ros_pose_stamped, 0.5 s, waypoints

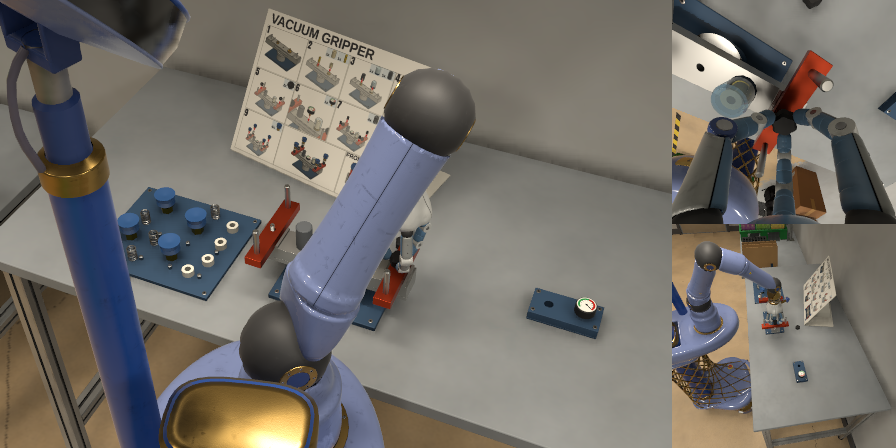R 411 -123 135, 0 0 -100, -27 -96 0, 24, tips 0 -20 146, 18 10 147, -17 10 146. Base. Camera -602 -137 1145, 73 9 -68, 13 -99 1
pose: {position: {x: 0.4108, y: -0.1228, z: 0.1352}, orientation: {x: -0.990, y: 0.138, z: 0.000, w: 0.001}}
gripper: {position: 0.0242}
thumb: {thumb_x: 0.0000, thumb_y: -0.0201, thumb_z: 0.1464}
index: {index_x: 0.0183, index_y: 0.0100, index_z: 0.1469}
middle: {middle_x: -0.0165, middle_y: 0.0100, middle_z: 0.1465}
base: {forward: 0.0000, left: 0.0000, turn_left: 0.000}

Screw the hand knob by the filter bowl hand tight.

pose: {position: {x: 0.4102, y: -0.1226, z: 0.1379}, orientation: {x: -0.991, y: 0.132, z: 0.000, w: 0.001}}
gripper: {position: 0.0322}
thumb: {thumb_x: 0.0000, thumb_y: -0.0235, thumb_z: 0.1464}
index: {index_x: 0.0209, index_y: 0.0117, index_z: 0.1460}
middle: {middle_x: -0.0204, middle_y: 0.0121, middle_z: 0.1464}
base: {forward: 0.0002, left: -0.0004, turn_left: 0.000}
